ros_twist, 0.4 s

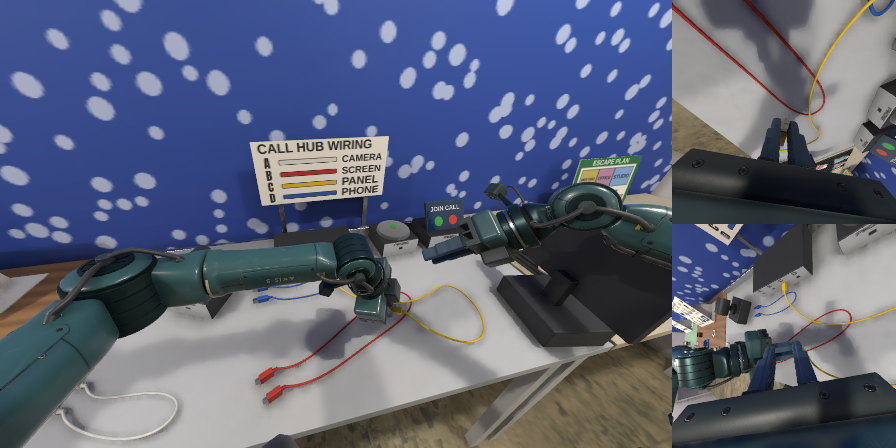R 403 -269 226, 44 60 -67, 21 -80 -57, 24. L 403 -192 93, 15 -45 -88, 84 -42 35, 11. Base. Camera 117 -18 505, 83 -17 -53, -20 -98 0

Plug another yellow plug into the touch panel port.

right_twist: {linear: {x: 0.015, y: 0.059, z: -0.045}, angular: {x: 0.00, y: 0.00, z: 0.00}}
right_gripper: {position: 0.024}
left_twist: {linear: {x: 0.055, y: 0.025, z: 0.028}, angular: {x: -0.26, y: -0.34, z: -0.51}}
left_gripper: {position: 0.000}
cmd_vel: {linear: {x: 0.000, y: 0.000}, angular: {z: 0.000}}
